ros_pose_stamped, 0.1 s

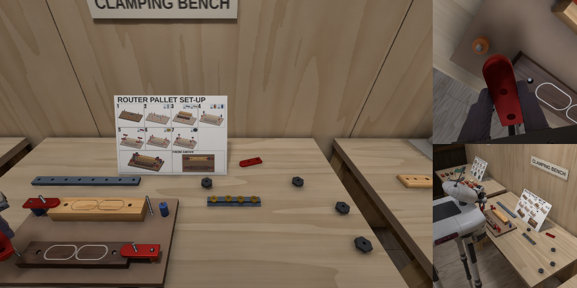R 507 496 127, -4 -5 -100, 76 -65 0, 30. Base. Head 0 37. Camera 257 0 581, 80 0 -60, 0 -100 0
pose: {position: {x: 0.5071, y: 0.4957, z: 0.1272}, orientation: {x: 0.909, y: 0.415, z: -0.030, w: 0.016}}
gripper: {position: 0.0295}
base: {forward: 0.0000, left: 0.0000, turn_left: 0.000}
head: {pan: 0.000, tilt: 0.640}

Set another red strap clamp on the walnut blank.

pose: {position: {x: 0.5091, y: 0.4967, z: 0.1271}, orientation: {x: 0.962, y: 0.272, z: -0.039, w: 0.010}}
gripper: {position: 0.0001}
head: {pan: -0.002, tilt: 0.640}
